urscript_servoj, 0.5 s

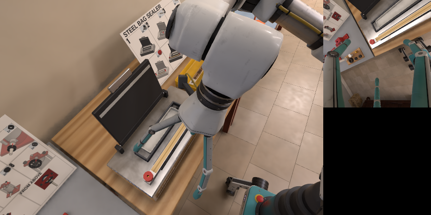R joints 118 14 -78 104 -82 86 70, 426 157 1097, 27 26 -93, -87 -35 -36, 175, tips 0 -97 200, 83 48 199, -84 48 199. Torso joints 274. Base. Camera 322 304 1532, 38 -48 -79, -87 -47 -13
servoj([2.0572, 0.2413, -1.3700, 1.8087, -1.4340, 1.5047, 1.2144])
rq_move(0)
set_thumb([0.000, -0.097, 0.200])
set_index([0.083, 0.048, 0.199])
set_middle([-0.084, 0.048, 0.199])
set_torso([0.274])
set_base([0.000, 0.000, 0.0000])

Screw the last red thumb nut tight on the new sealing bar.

halt
